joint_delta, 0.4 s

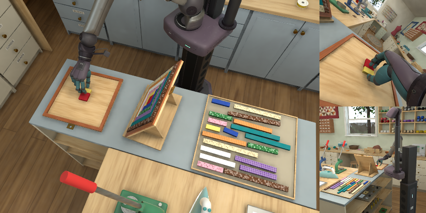R joints 45 57 23 90 76 29 -131, 634 -147 914, 26 14 -96, 85 43 29, 26, tips 15 26 124, 24 68 126, 6 67 125, -10 40 65, -22 39 59. Torso joints 745. Base. Camera 819 525 1894, -33 -31 -89, -70 72 1

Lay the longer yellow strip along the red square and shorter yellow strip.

R495432526568524468509494t501505500i500497500m500498500r500501500l500500500 B500500500
